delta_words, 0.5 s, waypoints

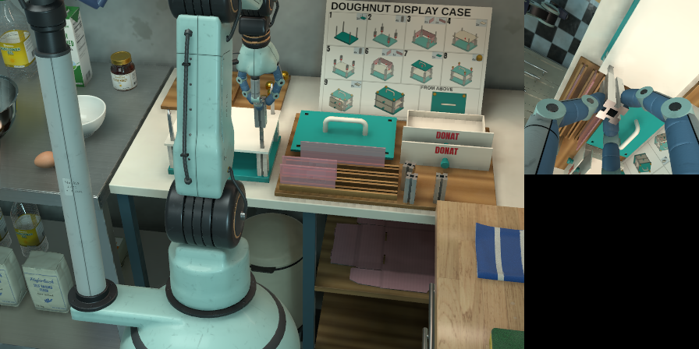R -34 869 1379, 2 100 4, 16 -4 99, 18, tips 0 -13 145, 17 10 146, -16 8 146. Base. Camera 1088, -2 61 79, 100 3 0

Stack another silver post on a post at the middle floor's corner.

R left 1 down 32 close 15t500505498i472494484m529494483
